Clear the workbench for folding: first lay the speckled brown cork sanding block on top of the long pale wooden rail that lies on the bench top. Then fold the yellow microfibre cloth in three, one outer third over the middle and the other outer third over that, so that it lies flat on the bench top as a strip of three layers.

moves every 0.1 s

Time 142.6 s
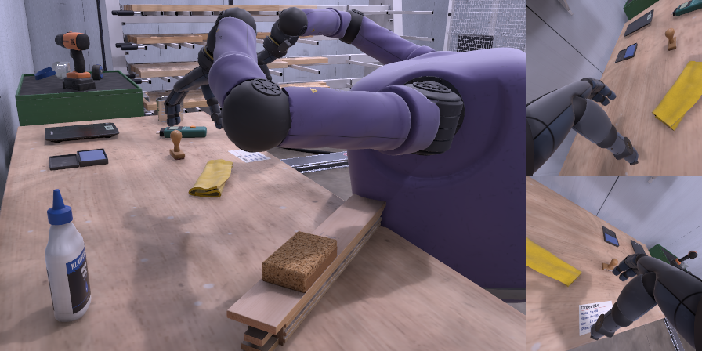C519 R491554563500600500402500521083t516489604i526591606m507591606e562514618 L465555488500600500593500463083t516511604i526408607m507408607e497535408

hold
hold
hold
hold
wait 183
done
